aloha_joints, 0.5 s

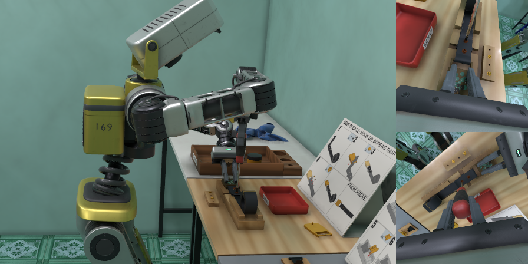R joints 103 -8 -91 79 -77 89 108, 369 126 1020, 0 0 -100, 35 94 0, 28. L joints 16 65 -33 103 -67 64 -80, 367 219 853, 1 -77 -64, -100 -1 0, 22. Torso joints 411. Base. Camera -74 -1634 1528, 16 95 -26, 99 -15 6
[0.272, 1.132, -0.573, 1.801, -1.176, 1.124, -1.391, 0.20, 1.791, -0.140, -1.595, 1.385, -1.349, 1.554, 1.880, 0.26, 0.411, 0.000, 0.000, 0.000]

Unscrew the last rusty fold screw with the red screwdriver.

[0.274, 1.127, -0.582, 1.797, -1.190, 1.124, -1.386, 0.20, 1.742, -0.143, -1.556, 1.378, -1.401, 1.591, 0.916, 0.17, 0.410, 0.000, 0.000, 0.000]
